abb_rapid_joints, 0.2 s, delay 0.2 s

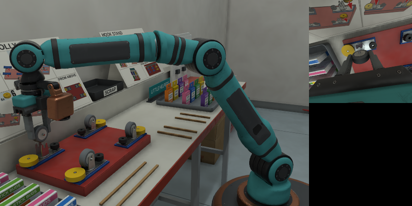R joints -45 31 60 0 89 -133, 690 635 117, 0 0 -100, -4 -100 0, 48. Base. Camera 38 1196 447, 41 -86 -30, -90 -43 -2
MoveAbsJ [-45.3,30.6,60.2,0.1,89.2,-132.7], vmax, fine, tool0;
g_MoveTo 48.4;
Set_base [0.0,0.0,0.0];

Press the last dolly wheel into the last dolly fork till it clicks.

MoveAbsJ [-45.4,30.2,61.1,-0.4,87.7,-132.7], vmax, fine, tool0;
g_MoveTo 36.4;
